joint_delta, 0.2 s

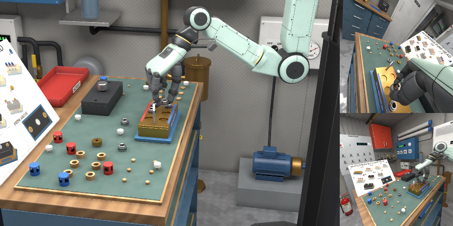R joints 2 -4 128 16 -89 -22, 498 59 106, 1 0 -100, 91 42 1, 9, tips 19 36 149, 21 76 150, 8 53 77, -14 51 68. Torso joints 761. Base. Camera 672 1443 720, -12 -90 -43, -99 13 1

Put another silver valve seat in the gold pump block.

R495482483501536496491t501511497i501490497m500500500r500500500
